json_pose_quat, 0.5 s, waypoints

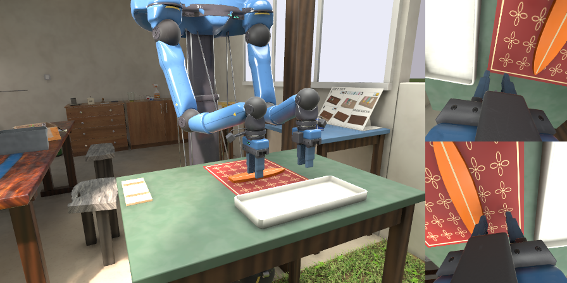R 462 -30 48, 0 1 -100, 100 0 0, 42. L 509 148 68, 3 0 -100, -100 1 -3, 29. Base. Camera 1209 -494 377, -90 37 -24, 39 92 -3
{"right": {"position": [0.462, -0.030, 0.048], "rotation": [0.002, -0.707, -0.707, -0.002], "gripper": 0.042}, "left": {"position": [0.509, 0.148, 0.068], "rotation": [0.013, -0.705, 0.709, -0.011], "gripper": 0.029}, "base": [0.000, 0.000, 0.000]}

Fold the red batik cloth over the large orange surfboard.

{"right": {"position": [0.521, -0.070, 0.032], "rotation": [-0.001, -0.708, -0.706, -0.003], "gripper": 0.029}, "left": {"position": [0.521, 0.110, 0.032], "rotation": [-0.005, -0.705, 0.709, 0.008]}, "base": [0.000, 0.000, -0.001]}
